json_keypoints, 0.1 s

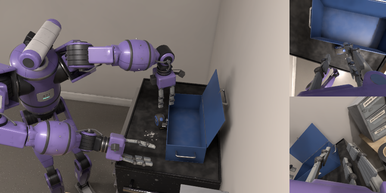R 687 214 1093, 58 77 -26, 34 -52 -78, 50. L 486 444 1136, -5 8 -100, 96 -28 -7, 50. Camera 1258 -191 1955, -64 44 -63, 56 83 0
{"right": {"points": [617.7, 121.7, 1124.3, 675.1, 232.7, 1120.5, 699.2, 196.1, 1065.6]}, "left": {"points": [492.0, 434.7, 1255.2, 519.3, 434.5, 1133.2, 452.1, 454.3, 1138.3]}}

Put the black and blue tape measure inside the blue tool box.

{"right": {"points": [617.6, 122.0, 1123.7, 675.2, 232.9, 1120.1, 699.3, 196.4, 1065.2]}, "left": {"points": [486.9, 428.1, 1244.8, 510.1, 418.6, 1122.3, 455.0, 461.6, 1128.7]}}
